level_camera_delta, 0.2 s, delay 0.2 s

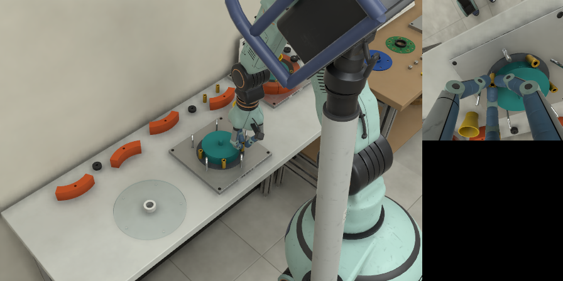R 98 1028 984, -2 100 2, -98 -2 18, 8, tips 0 -12 147, 10 6 146, -11 6 147. Base. Camera 1932, 0 72 69, 100 -1 0

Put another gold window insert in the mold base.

R500502500500500500492t500506497i493496496m509494495 B500500500
